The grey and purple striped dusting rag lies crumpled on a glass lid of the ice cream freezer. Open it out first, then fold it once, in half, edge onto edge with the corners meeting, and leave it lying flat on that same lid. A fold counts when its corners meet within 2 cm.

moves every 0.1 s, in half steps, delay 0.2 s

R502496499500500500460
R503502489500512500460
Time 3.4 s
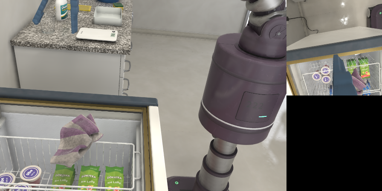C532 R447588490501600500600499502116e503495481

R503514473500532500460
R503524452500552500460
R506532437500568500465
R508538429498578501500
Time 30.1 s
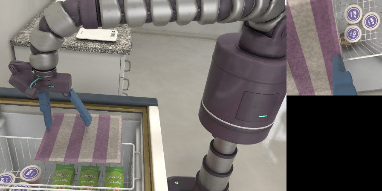C532 R441646427500600500400500497115e495544435

R548466491
R538480494
R520488498
hold
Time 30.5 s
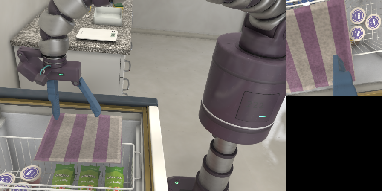C532 R450636425500600500400500498115e500526434

hold
hold
hold
hold
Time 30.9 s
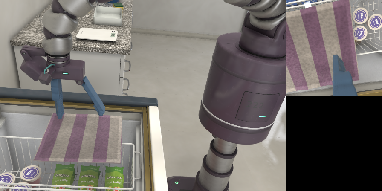C532 R452635425501600500400501498115e501523434

hold
R502496503
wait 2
R501498502
hold
R491500500498498501460
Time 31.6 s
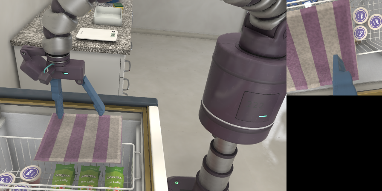C532 R452634425501600500400501498115e501523434

R472504495499498503460
R454516492501498506460
R437526485501498511460
R445538488499498510465
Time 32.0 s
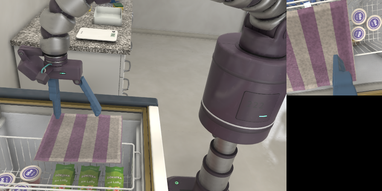C532 R449635425501600500400501497104e500527433

R459550493
R480552497e486574515
R492548498e490552515
R501536502e498536508
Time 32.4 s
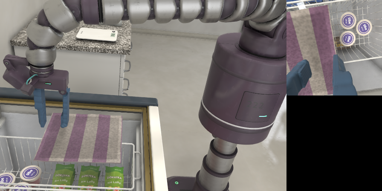C532 R438644422496600500400496495050e496546431

R504528502e498530508
R502516503e498520508
R502506503e498514505
hold
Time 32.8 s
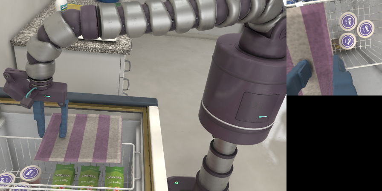C532 R437653421495600500400495495050e495554433

hold
R498506505501500506460
R500506504500500512460e512458484
R504506502499500514460
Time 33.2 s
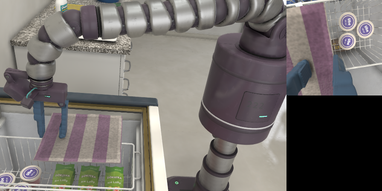C532 R437653421495600499400495495050e495554434

R505504502500500516463
R505504502501500513500
R504504502500500516500
R504504502500500525500e541484484
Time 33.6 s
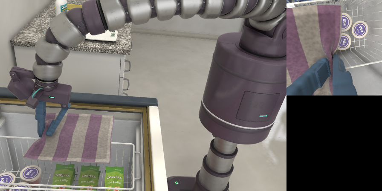C532 R436653422485599499401485495007e497544432

R505504502499500531500
R510504497500500521500
hold
R503504501
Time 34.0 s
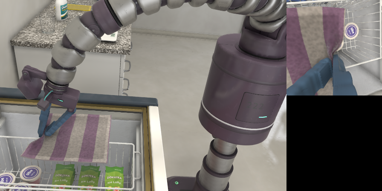C532 R436653422469595498405468496003e504538430

R504504502500500500500
hold
R503504501
hold
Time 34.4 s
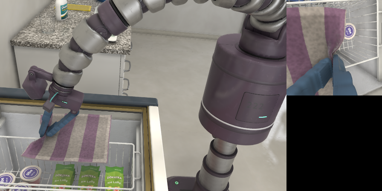C532 R437653421466594498406466495003e506537430

hold
Re490502503
hold
Re489500509
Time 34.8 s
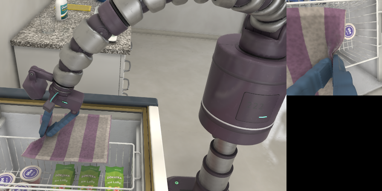C532 R437653421466594498406466495003e506537429

hold
Re486500508
hold
Re489502509
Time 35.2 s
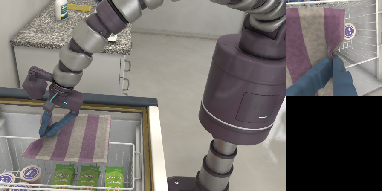C532 R436653421466594498406466495003e504536430

hold
hold
R503504505e493506511
Re490506515
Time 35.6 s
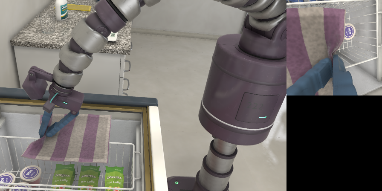C532 R436653421466594498406465495003e503535432

hold
R510494501
R517474502498500501500
R528452505498500505500
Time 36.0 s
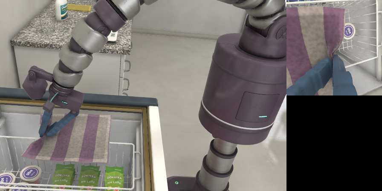C532 R437653421466594498406465495003e502534433

R537436504499500507500
R549438505501502506500
R555442503500502509500
R566462504499500507500
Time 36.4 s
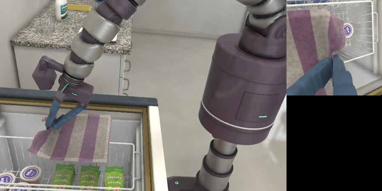C532 R443643422461592498408461496003e507524433

R574478504499500507500
R574498504499500507500
R572520505499500507500
R562536504499500507500
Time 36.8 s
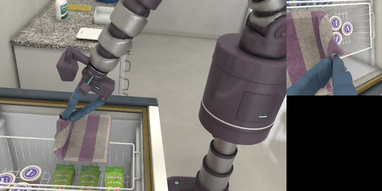C532 R458636423454589498411454496003e520514427

R551548505499500507500
R540550505499500507500e526560469
R525540504499500507500e520550479
R515524503
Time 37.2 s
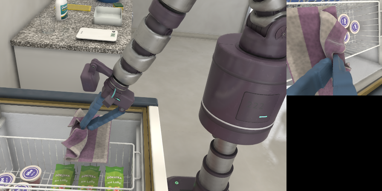C532 R470646424449586498414449496003e532521417

R507508501
hold
hold
hold
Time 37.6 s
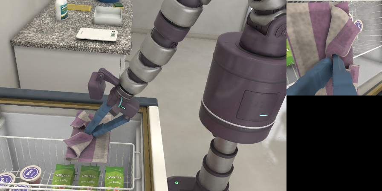C532 R473651424447585498415447497003e535529414

R511496496
R519496494
R516498496
hold
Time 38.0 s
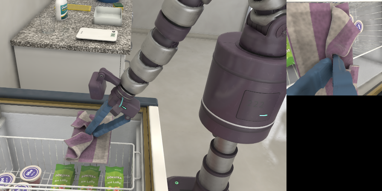C532 R474650423447585498415447497003e535528413

hold
hold
R504482502
R507470501500502500500
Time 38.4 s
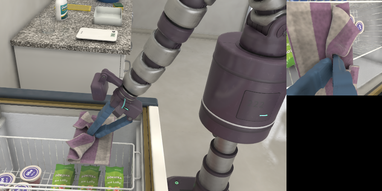C532 R475651423447585498415447496003e537529412

R512480498500508500500
R518498495500510500500
R514512497501508502500
R506516499
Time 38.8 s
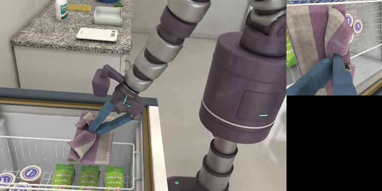C532 R477647422447585499415447500003e538525411

R503510501
hold
hold
R501496502500500500513
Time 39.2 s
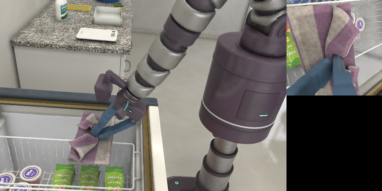C532 R478650421447585501415447501003e541529408

R501496502
hold
hold
R501492502
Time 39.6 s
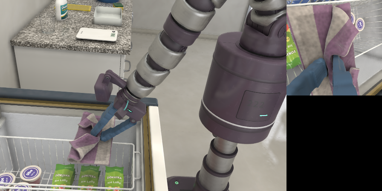C532 R478650421447585501415447501016e541529408

R501474502
R500456500499500498500
R496460498499500487500
R487474498500498475500
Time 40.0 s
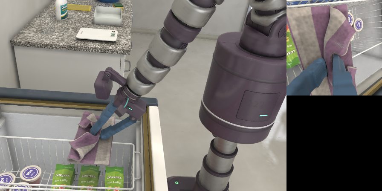C532 R478647421447585501415447501016e541527408

R478478501500498468500
R476482502500498468500
R477492504499498466500
R476500502499498466500
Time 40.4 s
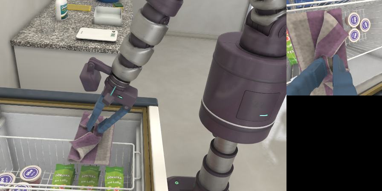C532 R475641421464593501407464500016e528514418

R476504502499500466500
R478506501500500468500
R482514501501498469500
R487524501501498477500
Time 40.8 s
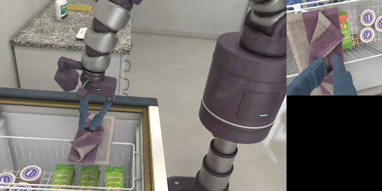C532 R469642421489599500401489500016e512513431

R495532498
R500532500499500498500
R503532501
R500524500
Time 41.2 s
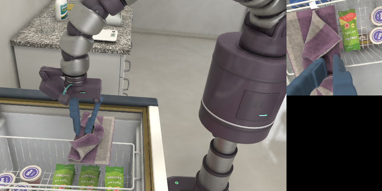C532 R467648421504600500400504498016e503525432

R502512499
hold
hold
hold
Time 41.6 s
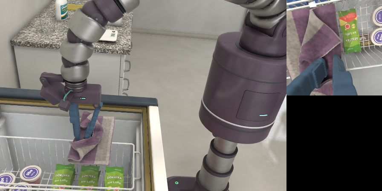C532 R466652421504600500400504499016e503529431

R504504500500500500540
R504504500500500500540
R505504502500500500540
R505504502500500500540
R504504500500500500540
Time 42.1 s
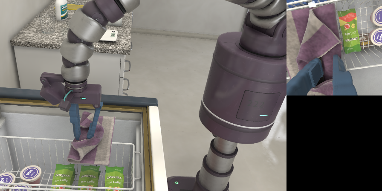C532 R466652421503600500400503499033e503529431

R504504500500500500540
R504504500499500498530
hold
hold
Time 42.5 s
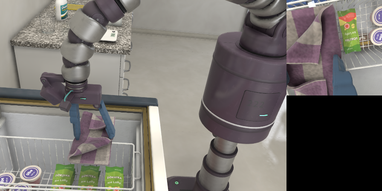C532 R466652421503600500400503499106e503529431

hold
R505494502
R505470502
R507446508
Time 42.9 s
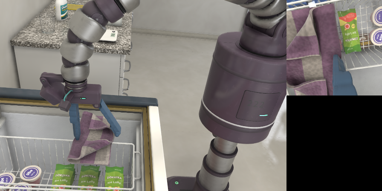C532 R466652421503600500400503498116e503529431

R512428521
R522432543
R533448566
R540466583
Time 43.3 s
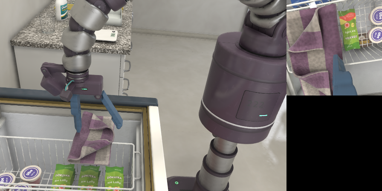C532 R468643423503600500400503498116e505520434

R539470586
R537474578
R532482560
R518488540
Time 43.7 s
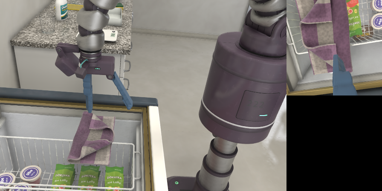C532 R475634438503600499400503498116e509508448

R511494519e498494501
Re496498489
R504498502502500499500
hold
